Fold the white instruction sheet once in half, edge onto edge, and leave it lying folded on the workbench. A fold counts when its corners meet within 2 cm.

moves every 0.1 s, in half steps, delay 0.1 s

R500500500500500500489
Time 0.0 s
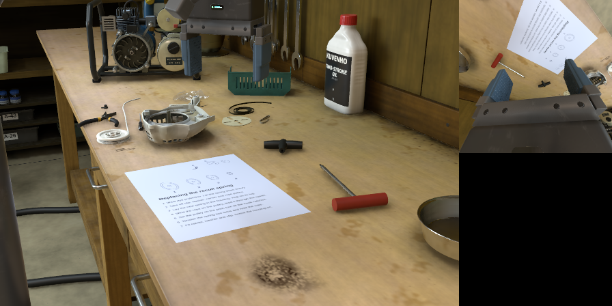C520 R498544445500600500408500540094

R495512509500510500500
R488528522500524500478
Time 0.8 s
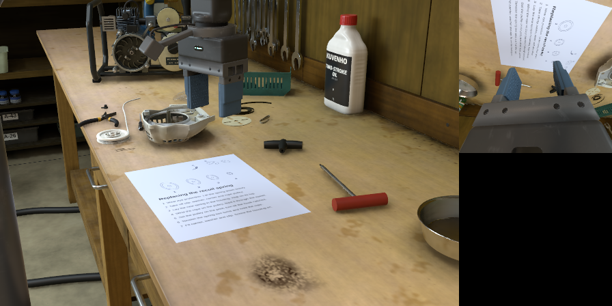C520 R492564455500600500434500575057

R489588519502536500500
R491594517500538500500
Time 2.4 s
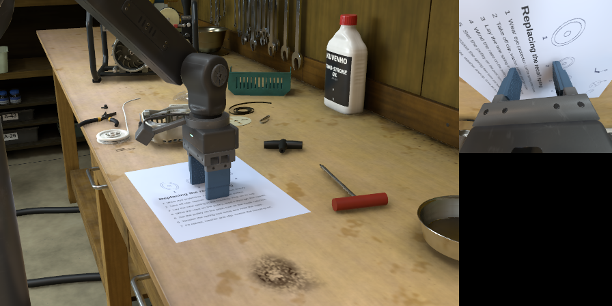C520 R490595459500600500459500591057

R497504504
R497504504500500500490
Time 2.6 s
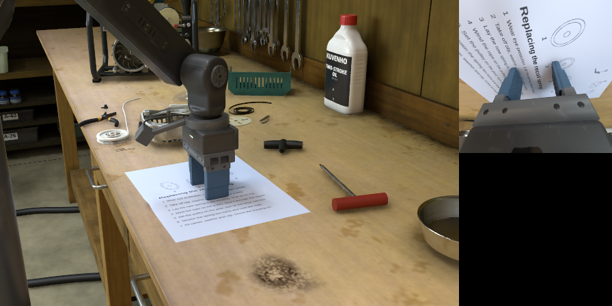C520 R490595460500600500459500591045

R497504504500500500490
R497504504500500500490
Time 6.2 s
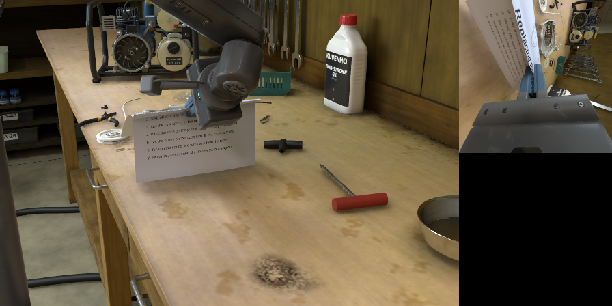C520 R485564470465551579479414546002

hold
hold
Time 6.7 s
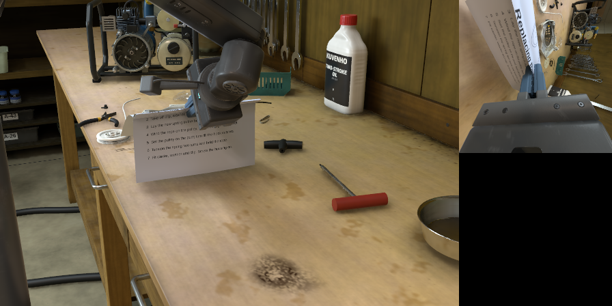C520 R485564470464550579479414546002

R531528430
R534532422
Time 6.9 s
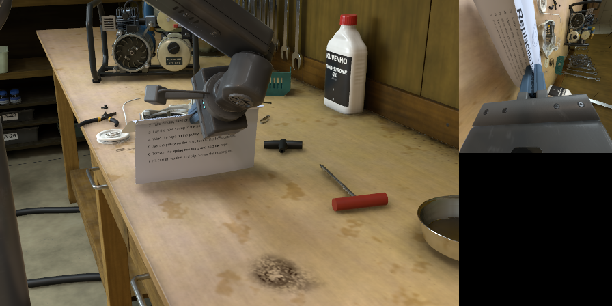C520 R488567463462544581482410541002

R537540419494500497500
R537550421485500494500
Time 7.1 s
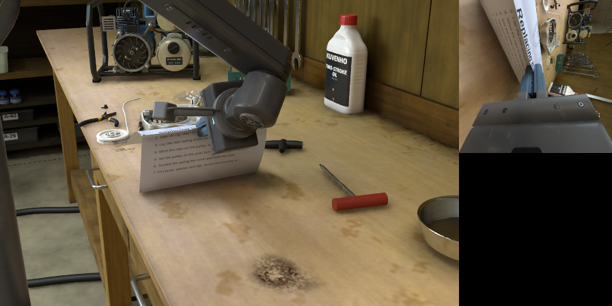C520 R492570455463545581482410541002

R531558432476500488500
R525562445468500485500
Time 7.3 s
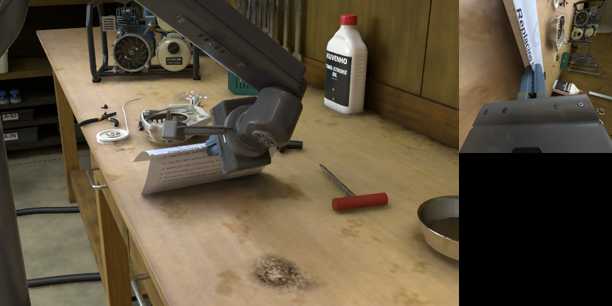C520 R496576446464551578479414546002

R519564458464500484500
R515558470464500484500
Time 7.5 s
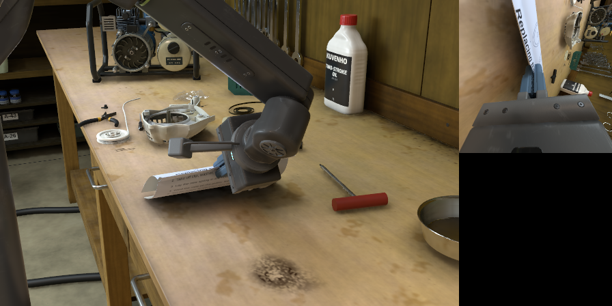C520 R498583441467562571474421556002

R509544483464500482500
R505530491462500482500
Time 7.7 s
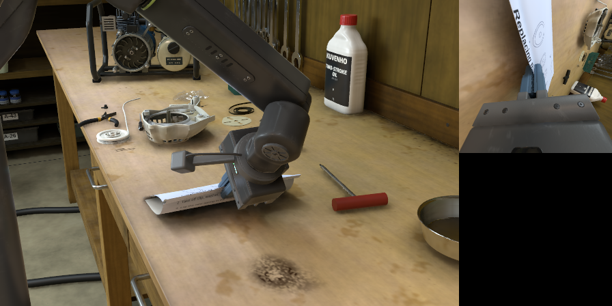C520 R499589438471572563470431566001

R503522496462502482500
R500520498462502482500
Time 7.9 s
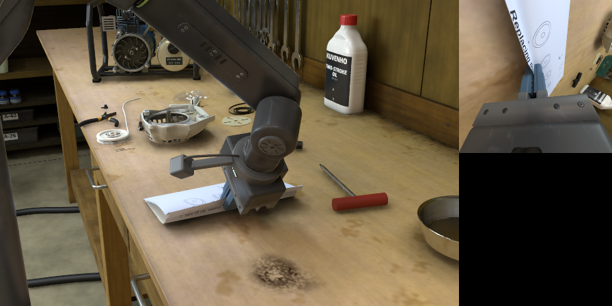C520 R500591437476582552466443575001

R500514500462500484500
R500510500466500485500
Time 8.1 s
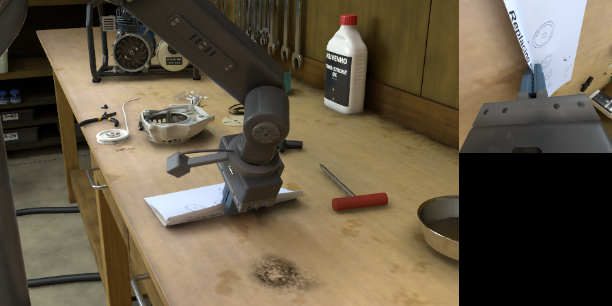C520 R500593437482590540463456582001

R500506500479500491500
hold
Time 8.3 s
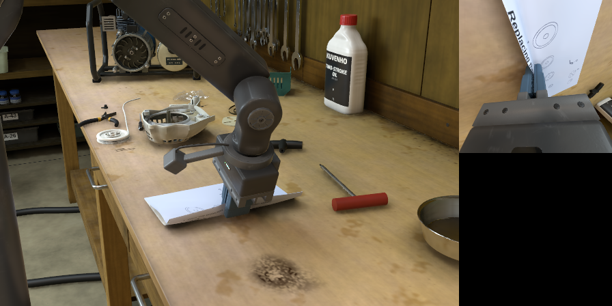C520 R500594437487595530461467586001

hold
hold
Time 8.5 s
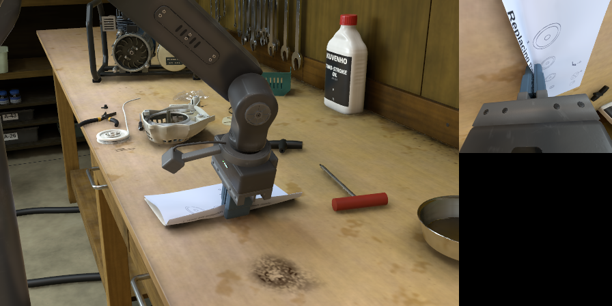C520 R500594437487595528461469586001

hold
R500494498500500500510
R501488496500500500522
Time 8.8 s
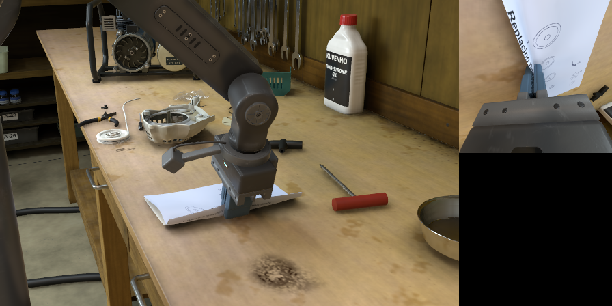C520 R500594437487595529461469586001

hold
R500498498
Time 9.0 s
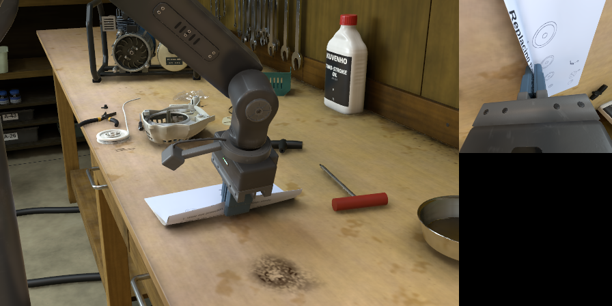C520 R500593437487595529461469586001

hold
hold
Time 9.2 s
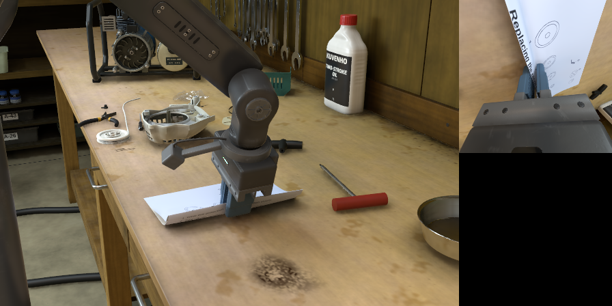C520 R500593437487595529461469586018

hold
R502494498498500500533
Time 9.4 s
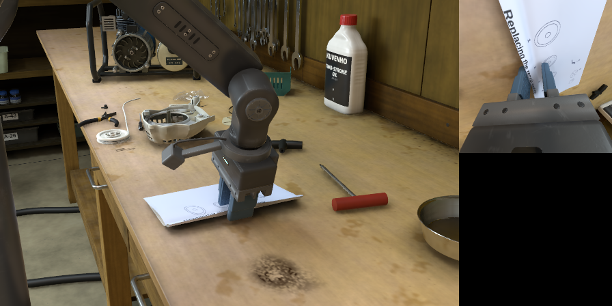C520 R500593437487595529461469586023

R505468491494500497500
R509438483489500494540
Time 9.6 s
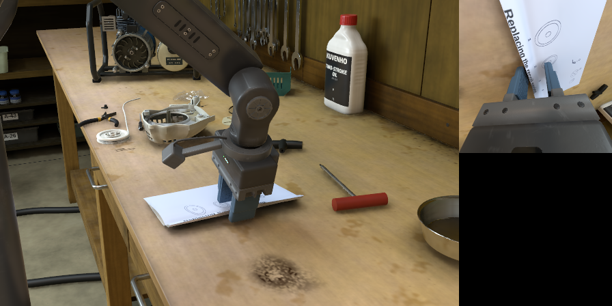C520 R501590436488596527461470587041

R509416479487500494540
R507406483487500494540
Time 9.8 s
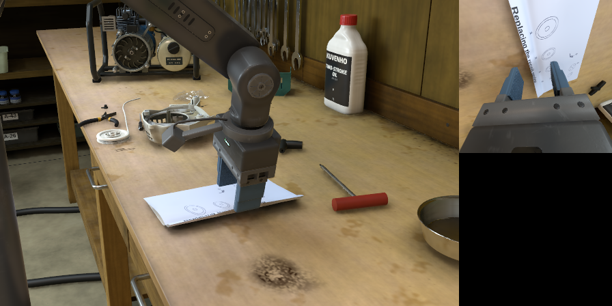C520 R502581433490597522460476588059

R504402488488500496534
R503410494490500496500
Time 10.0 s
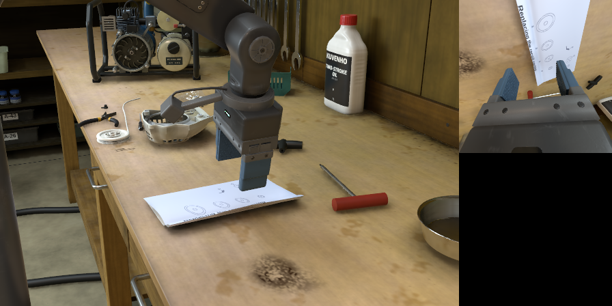C520 R502571432492598518459480589077

R501446496
R500482498
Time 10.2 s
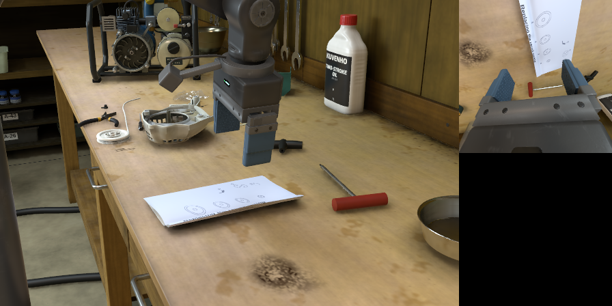C520 R502564432493599516459483590093

hold
hold
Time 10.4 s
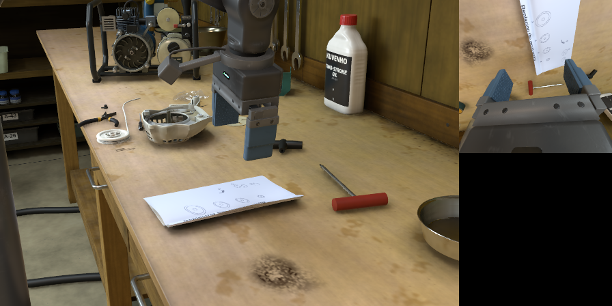C520 R502564432493599516459483590093

R500500500
hold
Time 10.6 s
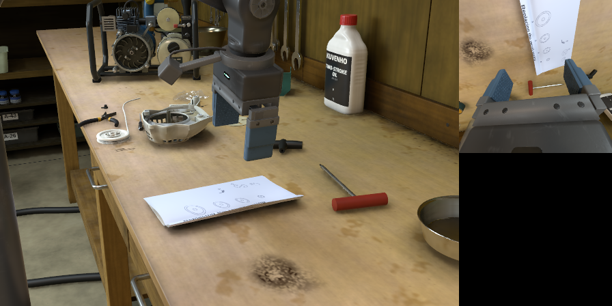C520 R502564432493598516459483590093

hold
hold
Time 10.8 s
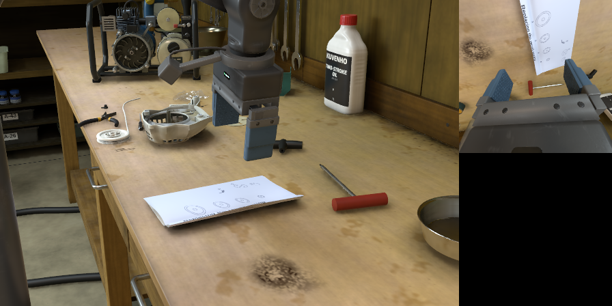C520 R502564432493598516459483590093

hold
hold
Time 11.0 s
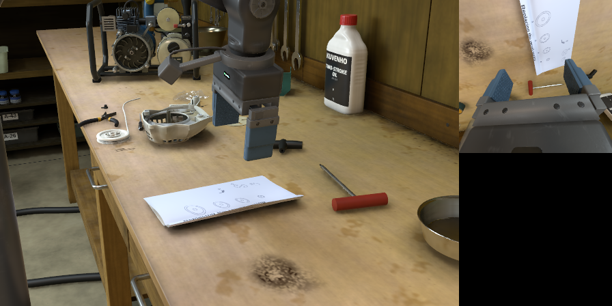C520 R502564432493598516459483590093

done
